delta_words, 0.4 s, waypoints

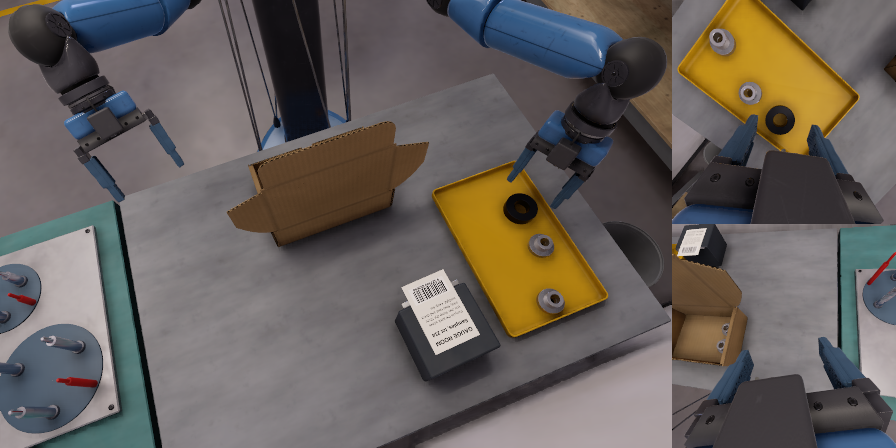R -322 554 339, 38 76 -52, -81 0 -58, 94. L 320 629 349, -20 95 -24, -77 0 64, 72. Base. Camera 724, -4 91 41, 100 4 0

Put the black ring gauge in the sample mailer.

R right 0 L right 4 down 69 near 2 tipaway 0 B500500500
